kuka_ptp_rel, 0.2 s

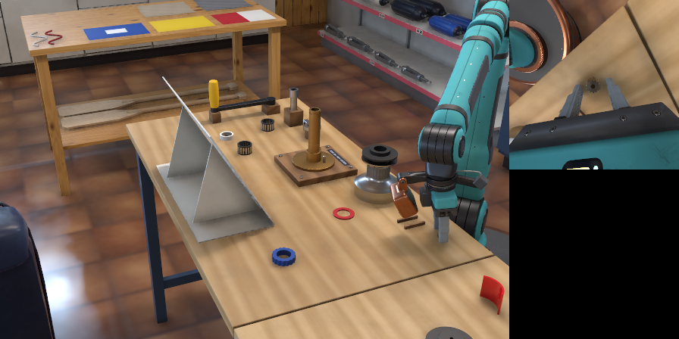R joints -53 -14 126 6 71 62, 293 346 837, -12 2 -99, 20 98 0, 44. Camera 884 1492 1648, -12 -88 -47, -99 15 -2

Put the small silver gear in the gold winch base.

PTP_REL {A1 -0.03, A2 0.01, A3 0.00, A4 0.05, A5 0.06, A6 0.02}
GRIP(8.8)
